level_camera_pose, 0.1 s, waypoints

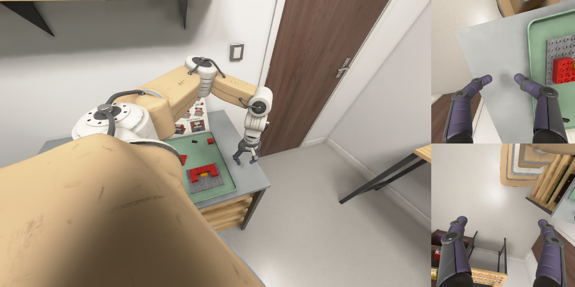R 331 193 -109, 0 100 0, -53 0 84, 126, tips 0 -74 146, 0 74 147. L 136 535 398, 0 100 0, -99 0 -13, 40, tips 0 28 146, 0 -28 146. Base. Head 58 46. Camera 612, 0 72 70, 100 0 0
R583548223500600500447500584126t500500500i500500500 L534634349500600500401500487040t500500500i500500500 B500500500 E500500

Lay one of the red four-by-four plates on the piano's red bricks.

L532634352500600500400500494042t500502500i500498500
